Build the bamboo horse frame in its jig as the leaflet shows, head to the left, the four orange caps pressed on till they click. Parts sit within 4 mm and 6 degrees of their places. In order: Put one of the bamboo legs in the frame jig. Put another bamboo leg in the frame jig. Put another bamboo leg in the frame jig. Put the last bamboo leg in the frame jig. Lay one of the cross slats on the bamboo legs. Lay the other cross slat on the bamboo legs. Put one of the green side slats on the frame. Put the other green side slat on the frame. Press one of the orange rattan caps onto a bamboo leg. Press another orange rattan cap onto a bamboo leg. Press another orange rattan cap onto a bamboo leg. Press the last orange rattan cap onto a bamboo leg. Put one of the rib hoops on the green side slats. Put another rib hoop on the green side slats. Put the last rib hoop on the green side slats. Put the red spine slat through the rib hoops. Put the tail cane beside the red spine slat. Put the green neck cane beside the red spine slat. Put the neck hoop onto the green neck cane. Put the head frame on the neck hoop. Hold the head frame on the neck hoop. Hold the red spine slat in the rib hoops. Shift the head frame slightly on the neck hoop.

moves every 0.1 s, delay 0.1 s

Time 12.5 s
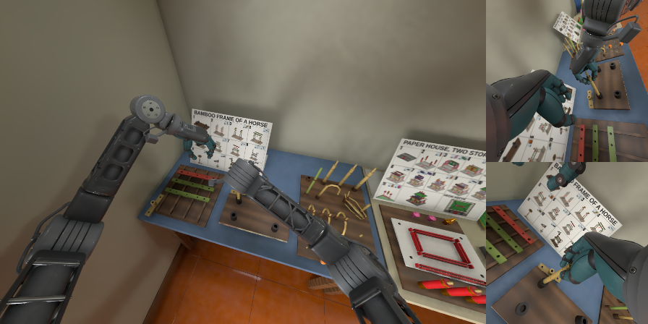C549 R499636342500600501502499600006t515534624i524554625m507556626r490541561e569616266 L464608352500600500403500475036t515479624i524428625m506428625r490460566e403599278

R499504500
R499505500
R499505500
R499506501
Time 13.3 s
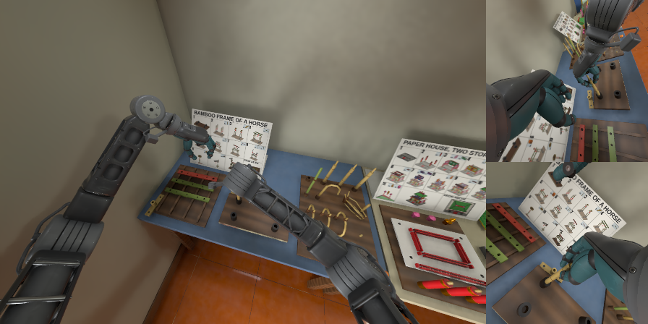C549 R498640342500600501502499600006t515534624i524554625m507556626r490541561e568617265 L464608352500600500403500475036t515479624i524428625m506428625r490460566e403599278

R500506500
R500505500
R500505500
R500505500
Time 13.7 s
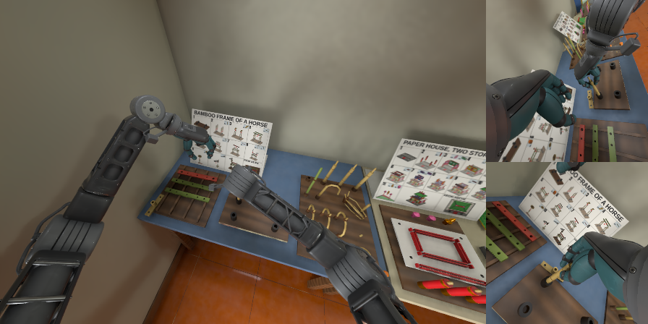C549 R498642342500600501502499600006t515534624i524554625m507556626r490541561e568618264 L464608352500600500403500475036t515479624i524428625m506428625r490460566e403599278

R500505500
R500504500
R500503500
hold
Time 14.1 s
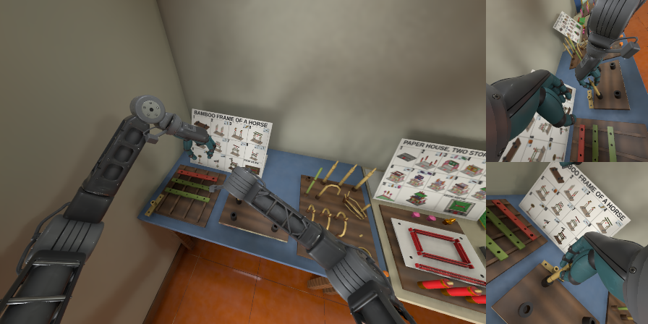C549 R498644342500600501502499600006t515534624i524554625m507556626r490541561e568618264 L464608352500600500403500475036t515479624i524428625m506428625r490460566e403599278

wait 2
Rt500503499m500498499
Rt500501500m500499500
Rt500498500i500502500m500502500
Rt500496500i500505500m500504500
Rt500491500i500512500m500513499r500500501
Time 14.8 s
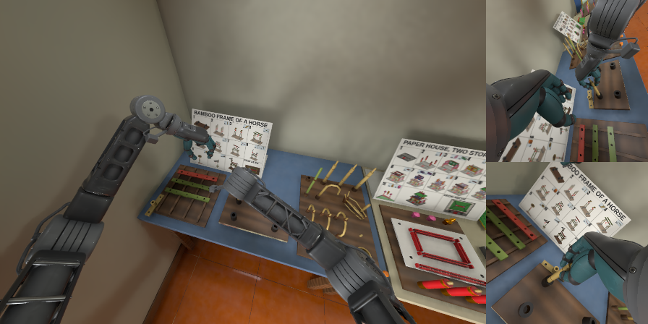C549 R498644342500600501502499600010t515532624i524556625m507558626r490541561e568619264 L464608352500600500403500475036t515479624i524428625m506428625r490460566e403599278

Rt500491500i500512500r500499503
Rt500497500i500508500m500508499r500499504
Rm500501500r500499504
R500495500
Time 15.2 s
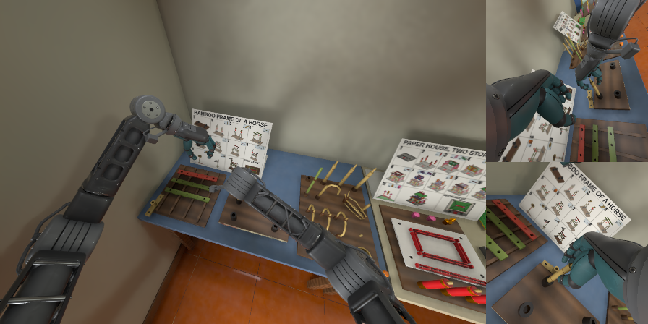C549 R498644342500600501502499600027t515525624i524567625m507568625r490540564e568619264 L464608352500600500403500475036t515479624i524428625m506428625r490460566e403599278

R500487500
R500473500r500500501e500487508
R500460500
R507452502
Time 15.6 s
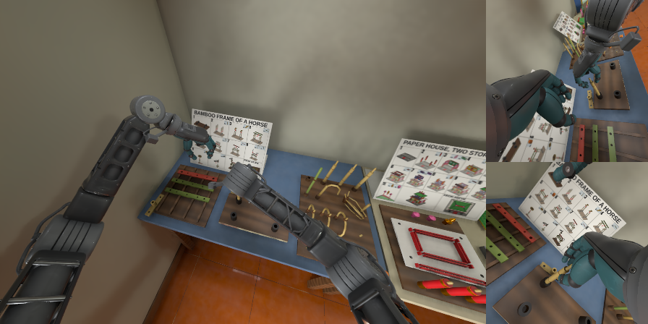C549 R496636341500600501501499600026t515526624i524567625m507567625r490540566e567616266 L462610350500600500404500474036t515479624i524428625m506428625r490460566e402600276

R518454505
R533464508e520484506
R547481511e533487501
R555493513e539493495
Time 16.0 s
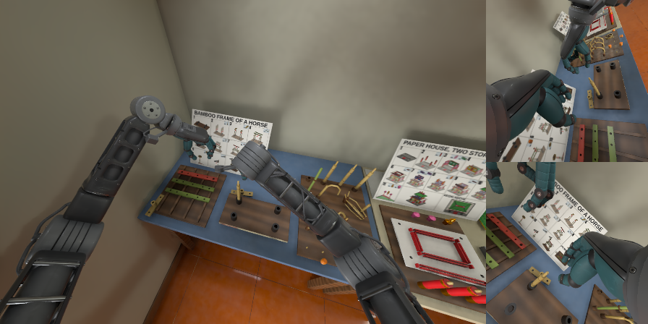C549 R505622343500600501501499600026t515526624i524567625m507567625r490540566e570611269 L462610350500600500404500474036t515479624i524428625m506428625r490460566e402600276

R558498514499500500500
R557498514
R557498514
R557498514
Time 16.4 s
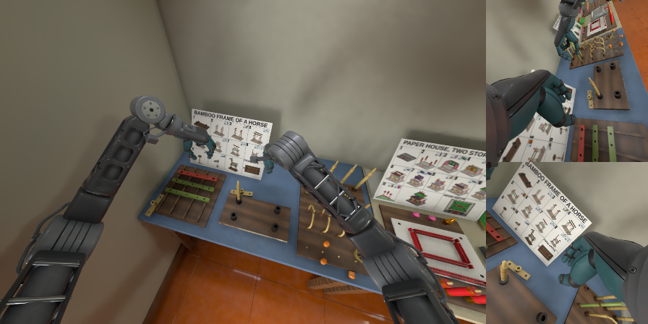C549 R528620349499600501501499600026t515526624i524567625m507567625r490540566e585609266 L462610350500600500404500474036t515479624i524428625m506428625r490460566e402600276

R557498514
R557498514
R557497514
R557497514e523490491
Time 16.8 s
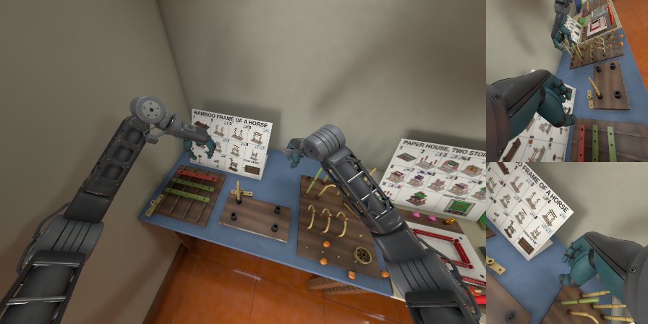C549 R551619354500600501501499600026t515526624i524567625m507567625r490540566e596608261 L462610350500600500404500474036t515479624i524428625m506428625r490460566e402600276

R557498514
R557498514500500500500
R557498514
R556497514
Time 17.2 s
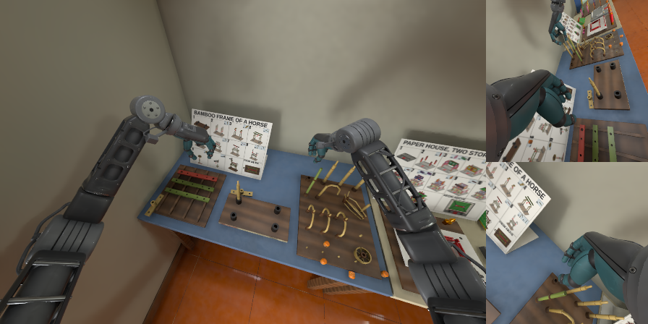C549 R574618360499600501501499600026t515526624i524567625m507567625r490540566e605604258 L462610350500600500404500474036t515479624i524428625m506428625r490460566e401600276

R557498514
R554504514500500500500
R549514512
R536523509
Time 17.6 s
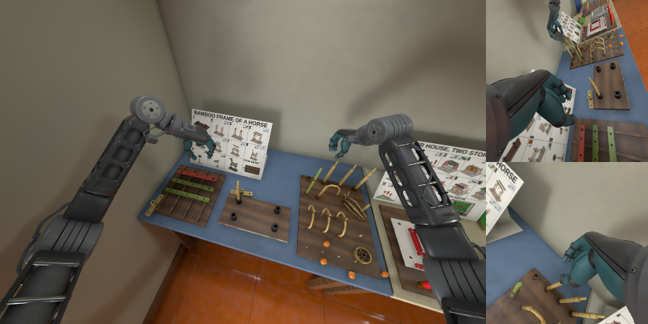C549 R596618366499600501501499600026t515526624i524567625m507567625r490540566e608600257 L462610350500600500404500474036t515479624i524428625m506428625r490460566e401600276

R521528505
R509526502
R503518501
R501509500
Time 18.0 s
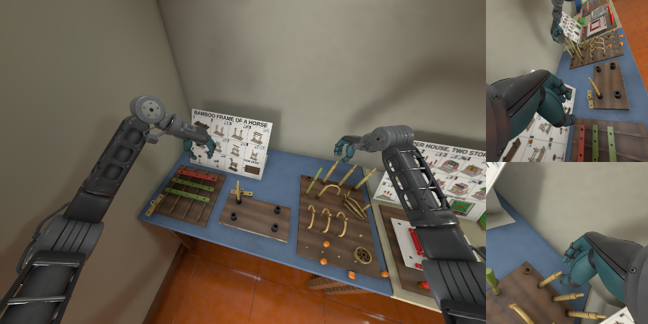C549 R605628367499600501501499600026t515526624i524567625m507567625r490540566e608602256 L462610350500600500404500474036t515479624i524428625m506428625r490460566e402600276

R500504500
hold
hold
hold
R500507500
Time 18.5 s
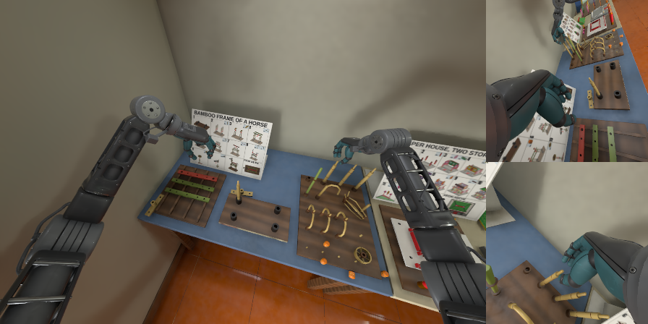C549 R605630368499600501501499600026t515526624i524567625m507567625r490540566e608603256 L462610350500600500404500474036t515479624i524428625m506428625r490460566e402600276

R500514500
R500522499
R500524499
R500527500
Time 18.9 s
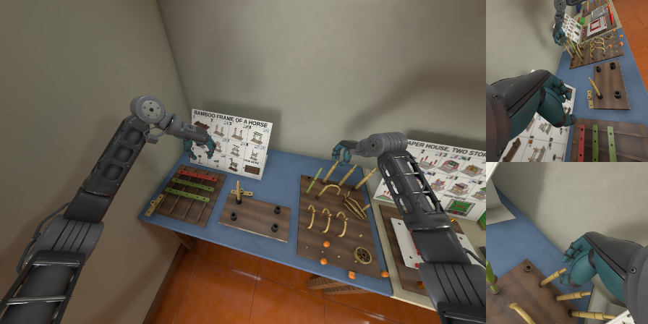C549 R605635368499600501501499600026t515526624i524567625m507567625r490540566e608605255 L462610350500600500404500474036t515479624i524428625m506428625r490460566e402600276

R500525500
R500521500
R500515500
R500508500
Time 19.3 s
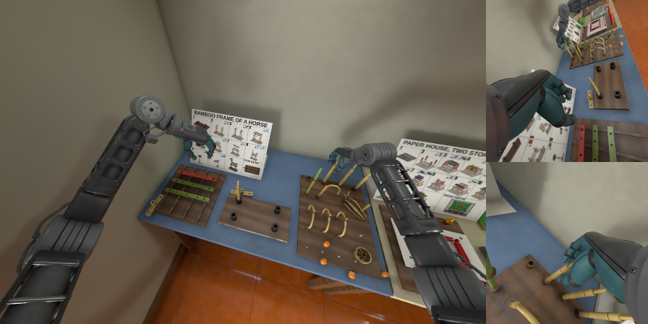C549 R605645367500600501501499600026t515526624i524567625m507567625r490540566e607608254 L462610350500600500404500474036t515479624i524428625m506428625r490460566e402600276

hold
hold
Rt500504500i500497500m500495500
hold
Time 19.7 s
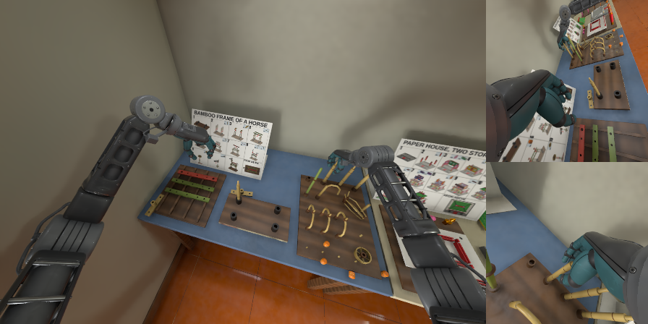C549 R605647367500600501501499600024t515527624i524567625m507566625r490540566e607609254 L462610350500600500404500474036t515479624i524428625m506428625r490460566e402600276

Rt500504500i500497500m500495500
Rt500504500i500496500m500495500
Rm500495500
Rt499503500i500496500m500495500
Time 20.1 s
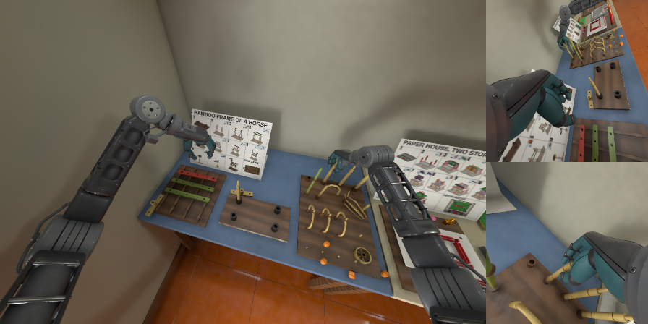C549 R605647367500600501501499600014t516532624i524562625m507560625r490540566e607609254 L462610350500600500404500474036t515479624i524428625m506428625r490460566e402600276

Rt499504500i500496500m500495500
Rm500495500
Rt500499500i500496500m500500499
Ri500496500
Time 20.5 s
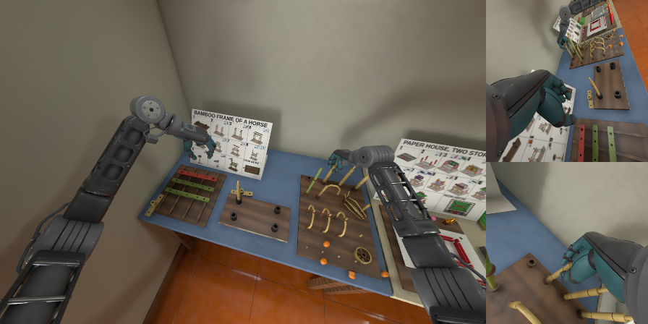C549 R605647367500600501501499600009t515533625i524558625m507557626r490540566e607609254 L462610350500600500404500474036t515479624i524428625m506428625r490460566e402600276

Ri500496500
Ri500496500
Ri500495500
Rt500502500i499499500
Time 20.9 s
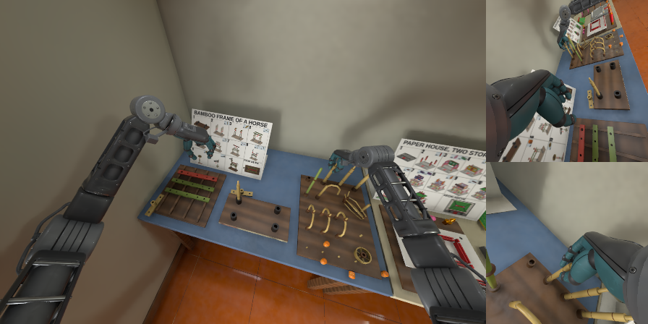C549 R605647367500600501501499600009t515532624i524554625m507557625r490540566e607609254 L462610350500600500404500474036t515479624i524428625m506428625r490460566e402600276

R500495500t500505499i499500499m500499500r500500498
R500487500r500500497
R499473501t500505499i500499499m499498500e505488503
R498460500r500501497
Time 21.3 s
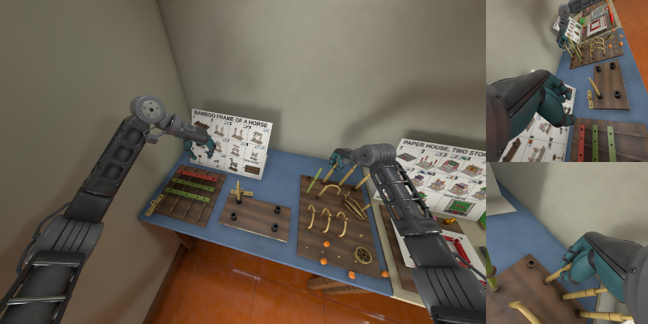C549 R605644367500600501501499600007t515533624i524554625m507558625r490540564e607608254 L462610350500600500404500474036t515479624i524428625m506428625r490460566e402600276

R489454498
R474458495m500497499
R459470493
R449483491
